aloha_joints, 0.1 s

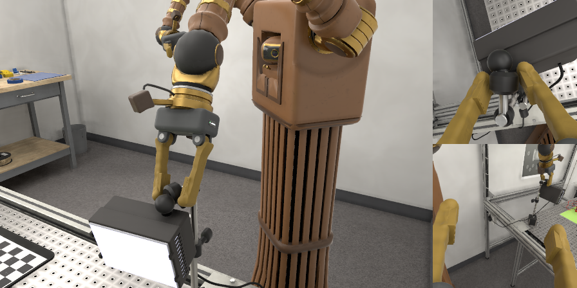R joints 138 30 15 116 -125 66 -135, 385 -74 433, -17 98 -9, 97 15 -19, 100. L joints 126 8 -38 86 35 -20 168, 530 572 296, 28 40 -87, 69 -72 -11, 30. Torso joints 624. Camera 588 1016 543, -24 -90 -36, -96 26 0
[2.201, 0.131, -0.667, 1.506, 0.613, -0.351, 2.932, 0.30, 2.407, 0.527, 0.258, 2.029, -2.185, 1.148, -2.350, 1.00, 0.624]

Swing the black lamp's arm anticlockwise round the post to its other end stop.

[2.208, 0.120, -0.678, 1.518, 0.617, -0.351, 2.934, 0.27, 2.411, 0.530, 0.255, 2.035, -2.186, 1.146, -2.354, 1.00, 0.624]
